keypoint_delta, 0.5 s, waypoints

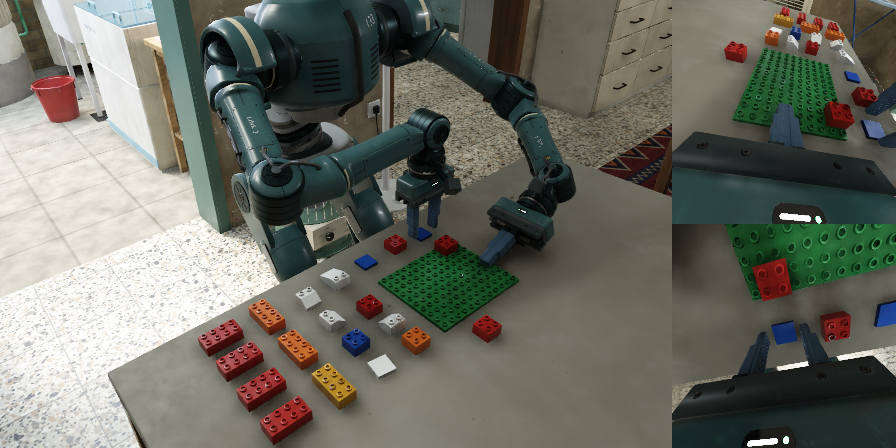R 146 601 872, 0 100 0, -79 0 -61, 44. L 250 605 766, -72 40 -57, -62 1 78, 0. Base. Camera 626, -2 56 83, 100 4 0

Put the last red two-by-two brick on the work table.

R539485444500500501500500501 L500508501501505501501506501
